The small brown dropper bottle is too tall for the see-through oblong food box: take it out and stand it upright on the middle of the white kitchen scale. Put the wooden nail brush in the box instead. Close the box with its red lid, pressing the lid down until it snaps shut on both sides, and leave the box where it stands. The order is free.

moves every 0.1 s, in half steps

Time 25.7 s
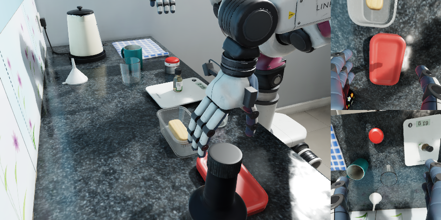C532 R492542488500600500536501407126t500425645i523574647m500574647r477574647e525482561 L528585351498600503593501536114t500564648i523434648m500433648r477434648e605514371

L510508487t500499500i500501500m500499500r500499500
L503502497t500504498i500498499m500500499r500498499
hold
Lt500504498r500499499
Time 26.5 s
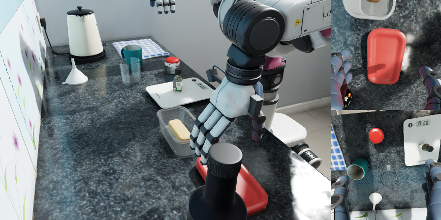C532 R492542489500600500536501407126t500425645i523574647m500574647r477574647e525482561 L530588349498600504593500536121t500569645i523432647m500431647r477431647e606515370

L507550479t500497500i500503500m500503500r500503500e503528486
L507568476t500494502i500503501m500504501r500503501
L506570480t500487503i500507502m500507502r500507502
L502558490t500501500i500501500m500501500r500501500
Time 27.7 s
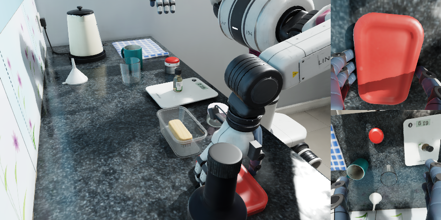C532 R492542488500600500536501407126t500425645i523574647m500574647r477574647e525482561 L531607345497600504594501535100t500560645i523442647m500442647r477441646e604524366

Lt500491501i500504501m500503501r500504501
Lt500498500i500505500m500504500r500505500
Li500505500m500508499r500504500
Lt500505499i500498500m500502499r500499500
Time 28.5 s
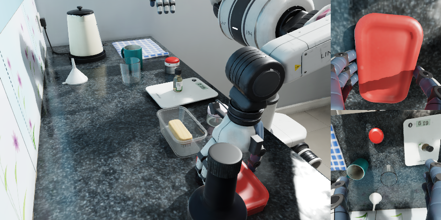C532 R492542488500600500536501407126t500425645i523574647m500574647r477574647e525482561 L531603345497600504594501535093t500555645i523445647m500445647r477445647e605523367

L500440500t500477499i500514500m500512500r500514500e507482507
L499432501e506480509
L496438507e503482509
L494452511
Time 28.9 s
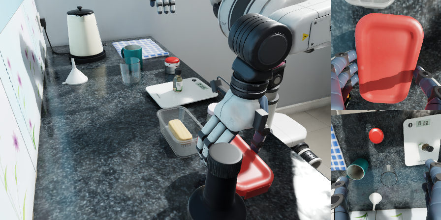C532 R492542488500600500536501407126t500425645i523574647m500574647r477574647e525482561 L531590346497600504594501535092t500556645i523446647m500446647r477446647e606519369

L494470508
L496486504
hold
hold
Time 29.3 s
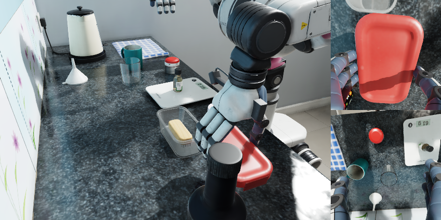C532 R492542488500600500536501407126t500425645i523574647m500574647r477574647e525482561 L530587347497600504594501535092t500556645i523446647m500446647r477446647e606517369

L487498521499500499500
L473496546496498499500
L457494573493498501500
L448492587491500503500e466468522
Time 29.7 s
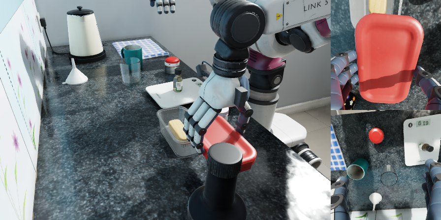C532 R492542488500600501536501407126t500425645i523574647m500574647r477574647e525482561 L523586358497600500593502536092t500556645i523446647m500446647r477446647e602513372

L445492593491500503500e459468526
L445496596493500501500e452468531
L448500593493500501500
L450502586494500503500
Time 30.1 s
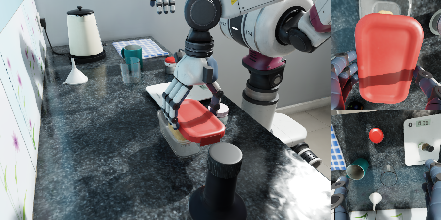C532 R492542488500600501536501407126t500425645i523574647m500574647r477574647e525482561 L512586377497600494593505536092t500556645i523446647m500446647r477446647e592506379

L461508569496500501500
L470512549497500503500
L484510527
L494502508
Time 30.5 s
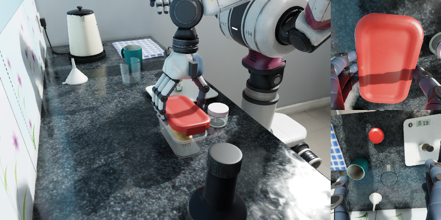C532 R492542488500600501536501407126t500425645i523574647m500574647r477574647e525482561 L507587386496600492593507536092t500556645i523446647m500446647r477446647e584502384

hold
hold
hold
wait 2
L501498499
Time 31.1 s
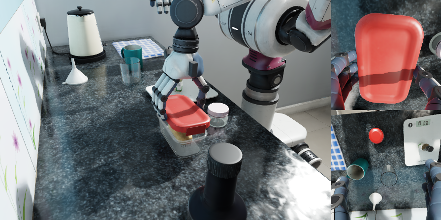C532 R492542488500600500536501407126t500425645i523574647m500574647r477574647e525482561 L507587386495600492593507536092t500556645i523446647m500446647r477446647e584502384

hold
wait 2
L500510500499500499500
L500520500
L500524500
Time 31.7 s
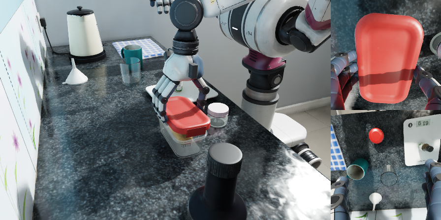C532 R492542488500600500536501407126t500425645i523574647m500574647r477574647e525482561 L507589385496600492593507536092t500556645i523446647m500446647r477446647e584503384

L499520499e496510493
L499514499
L499508499
L497506494
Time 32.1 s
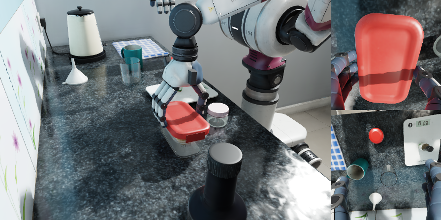C532 R492542488500600500536501407126t500425645i523574647m500574647r477574647e525482561 L507592385496600492593507536092t500556645i523446647m500446647r477446647e583504383

L497504491
L497502491
L497502494
L497502497501500499500
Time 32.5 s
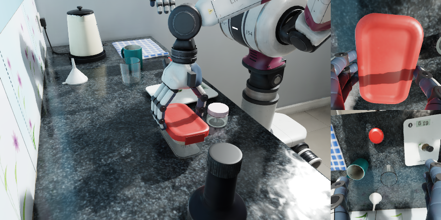C532 R492542488500600500536501407126t500425645i523574647m500574647r477574647e525482561 L506593384496600492593507536092t500556645i523446647m500446647r477446647e582505383

L497504497503500497500
L497506497506500497500t500478500i500512501m500510501r500512501
L497508497507500496500
L499510496506500494500
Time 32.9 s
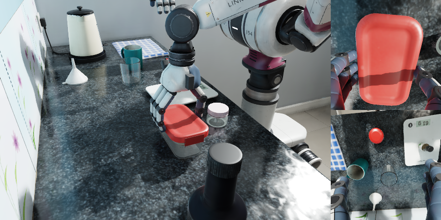C532 R492542489500600500536501407126t500425645i523574647m500574647r477574647e525482561 L506594383499600495593503536092t500556645i523446647m500446647r477446647e581507382

L497510497506500494500
L499506499
L500508500503500497500t500483500i500510500m500508500r500510500
Lt500494500i500503500m500503500r500503500
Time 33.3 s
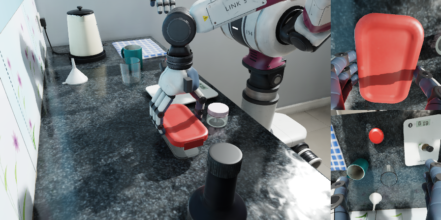C532 R492542489500600500536501407126t500425645i523574647m500574647r477574647e525482561 L505595383501600498593500536092t500556645i523446647m500446647r477446647e579508382

Lt500501500i500499500m500499500r500499500
Lt500502500i500498500m500498500r500498500
Lt500503500i500497500m500496500r500497500
Lt500504500i500496500m500496500r500496500
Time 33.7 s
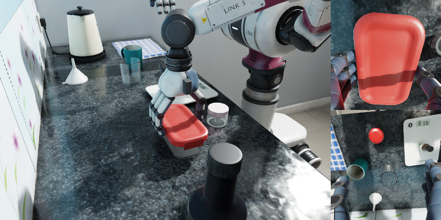C532 R492542488500600500536501407126t500425645i523574647m500574647r477574647e525482561 L505596383502600498593499536098t500559645i523444647m500444647r477444647e579509382

Lt500506500i500494500m500495500r500494500
Lt500504500
hold
hold
Lm500499500
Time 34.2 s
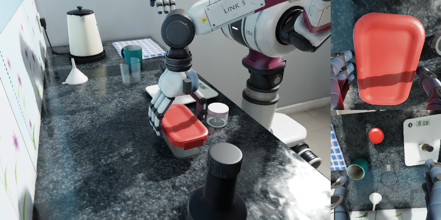C532 R492542488500600500536501407126t500425645i523574647m500574647r477574647e525482561 L505596383502600498593499536107t500563645i523438647m500439647r477438647e579509382

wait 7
L499500501
hold
hold
hold
L504492496500502503500
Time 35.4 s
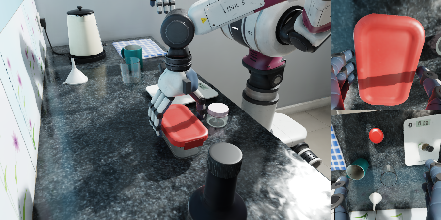C532 R492542488500600500536501407126t500425645i523574647m500574647r477574647e525482561 L505596383502600498593499536108t500564645i523438647m500438647r477438647e578509382

L507482496501502504500
L507472496
L501470499501504501500t500495500i500504500m500504500r500504500
L499476499501526501500t500494500i500505500r500505500
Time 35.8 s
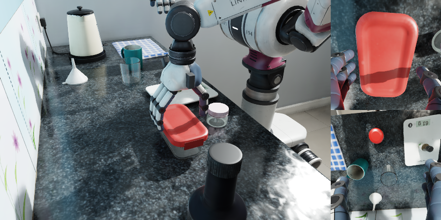C532 R492542488500600500536501407126t500425645i523574647m500574647r477574647e525482561 L506591383500600499594501534106t500563645i523439647m500439647r477439647e582507381

L501484499500554500500i500505500m500504500r500505500e514512486
L501492499500580500500m500503500e512522480
L501496499500598500500t500497501i500502500r500503500e509524480
L500498500500604500500t500499500i500501500r500501500
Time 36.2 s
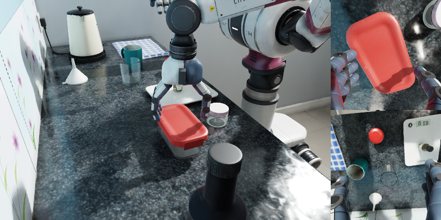C532 R492542488500600500536501407126t500425645i523574647m500574647r477574647e525482561 L507588382499600500598501482097t500558645i523444647m500443647r477444647e584511378

L500498500501604501500t500495501i500504501m500503501r500504501
L500502497501602501500t500487501i500508501m500508501r500507501
L500504497501596501500t500501500i500499500m500500499r500499500e504528482
L499510499500580500500t500504499m500498499
